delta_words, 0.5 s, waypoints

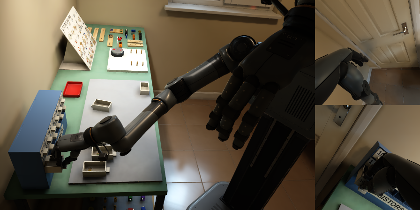R -254 700 548, -34 94 -4, -94 -34 -8, 0, tips 16 41 123, 24 54 125, 6 55 124, -14 43 56. L 159 232 302, 0 100 0, 75 0 66, 96, tips 17 13 122, 29 -106 123, 6 -107 125, -18 -107 121. Camera 812, 6 61 79, 99 -11 0

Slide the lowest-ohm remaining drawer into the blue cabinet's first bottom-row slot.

R right 11 up 21 away 1 tipnear 2 tipleft 21 open 4t500495500i501506500m500505500r500500501 L right 1 away 1
